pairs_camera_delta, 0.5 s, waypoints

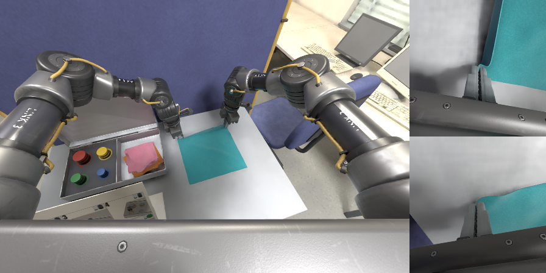R 112 -63 815, -8 55 83, 29 81 -51, 2. L -124 -3 775, 11 50 86, 29 81 -51, 2. Base. Head 0 56. Camera 672, 0 -56 -83

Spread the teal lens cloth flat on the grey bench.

R: position x=-2 y=-2 z=+7 rotation rx=+0.4 ry=+0.0 rz=+0.0 grip=-1 | L: position x=-1 y=-1 z=+7 rotation rx=+0.2 ry=+0.0 rz=+0.0 grip=-2 | base forward=+0 left=+0 turn_left=+0.0
